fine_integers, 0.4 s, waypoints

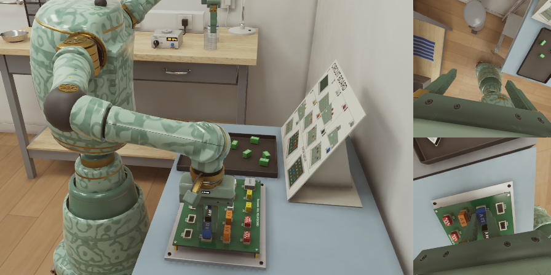R 437 -588 66, 1 0 -100, -100 9 -1, 19. L 427 211 317, 0 0 -100, 0 -100 0, 110. Base. Camera 461 -1265 654, -3 88 -48, 100 4 0
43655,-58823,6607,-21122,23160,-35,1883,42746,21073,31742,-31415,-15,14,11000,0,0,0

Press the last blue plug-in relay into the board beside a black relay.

43677,-58881,6097,-21124,23155,-33,0,42749,21066,31741,-31416,-15,7,11000,1,18,0
